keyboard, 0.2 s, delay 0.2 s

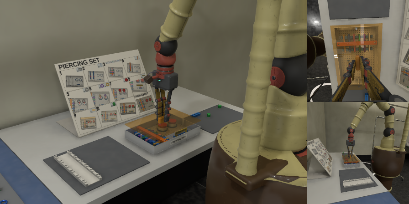R 49 521 1151, 0 100 0, -67 0 74, 13. Base. Camera 605, 1 37 93, 100 -2 0

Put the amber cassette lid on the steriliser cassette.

> d1 f5 x13
